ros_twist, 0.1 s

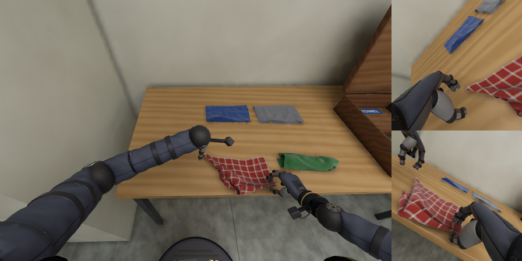R 382 -314 29, 28 26 -92, 95 8 31, 25, tips 15 27 125, 24 67 125, 6 67 125, -10 40 65, -22 39 59. L 510 -21 77, -13 7 -99, -99 8 14, 47, tips 15 -15 124, 24 -78 126, 6 -78 125, -10 -40 66, -22 -39 59. Base. Head 0 50. Camera 128 0 680, 64 0 -77, 0 -100 0

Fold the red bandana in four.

right_twist: {linear: {x: -0.083, y: -0.001, z: 0.035}, angular: {x: 0.00, y: 0.00, z: 0.00}}
right_gripper: {position: 0.030}
right_thumb: {thumb_x: 0.000, thumb_y: 0.000, thumb_z: 0.000}
right_index: {index_x: 0.000, index_y: 0.000, index_z: 0.000}
right_middle: {middle_x: 0.000, middle_y: 0.000, middle_z: 0.000}
right_ring: {ring_x: 0.000, ring_y: 0.000, ring_z: 0.000}
right_little: {little_x: 0.000, little_y: 0.000, little_z: 0.000}
left_twist: {linear: {x: 0.008, y: -0.040, z: -0.020}, angular: {x: -0.09, y: -0.24, z: -0.58}}
left_gripper: {position: 0.058}
left_thumb: {thumb_x: 0.000, thumb_y: 0.000, thumb_z: 0.000}
left_index: {index_x: 0.000, index_y: 0.000, index_z: 0.000}
left_middle: {middle_x: 0.000, middle_y: 0.000, middle_z: 0.000}
left_ring: {ring_x: 0.000, ring_y: 0.000, ring_z: 0.000}
left_little: {little_x: 0.000, little_y: 0.000, little_z: 0.000}
cmd_vel: {linear: {x: 0.000, y: 0.000}, angular: {z: 0.00}}
head: {pan: 0.00, tilt: 0.00}
